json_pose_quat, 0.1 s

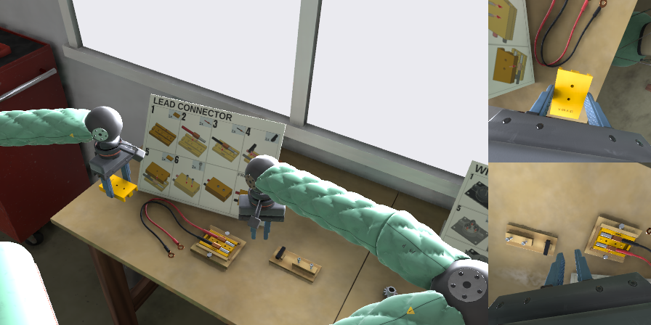R 582 -312 951, 0 1 -100, -19 98 1, 20. L 629 92 993, 0 0 -100, -95 32 0, 55. Base. Camera -182 -423 1858, 74 15 -65, 21 -98 1
{"right": {"position": [0.582, -0.312, 0.951], "rotation": [0.001, 0.093, -0.996, -0.005], "gripper": 0.020}, "left": {"position": [0.629, 0.092, 0.993], "rotation": [0.001, -0.581, 0.814, -0.002], "gripper": 0.055}, "base": [0.000, 0.000, 0.000]}

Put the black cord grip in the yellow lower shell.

{"right": {"position": [0.585, -0.350, 0.956], "rotation": [0.001, -0.073, -0.997, -0.002]}, "left": {"gripper": 0.046}}
